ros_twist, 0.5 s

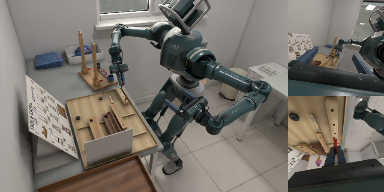R 402 -44 125, 1 64 -77, -99 -12 -11, 10. L 302 380 302, 34 -93 14, -94 -35 0, 110. Base. Camera 781 984 876, -37 -70 -61, -90 42 6

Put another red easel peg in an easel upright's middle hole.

right_twist: {linear: {x: -0.004, y: -0.066, z: 0.008}, angular: {x: -0.26, y: -0.32, z: 0.33}}
right_gripper: {position: 0.000}
left_twist: {linear: {x: 0.000, y: 0.000, z: 0.000}, angular: {x: 0.00, y: 0.00, z: 0.00}}
left_gripper: {position: 0.110}
cmd_vel: {linear: {x: 0.000, y: 0.000}, angular: {z: 0.000}}
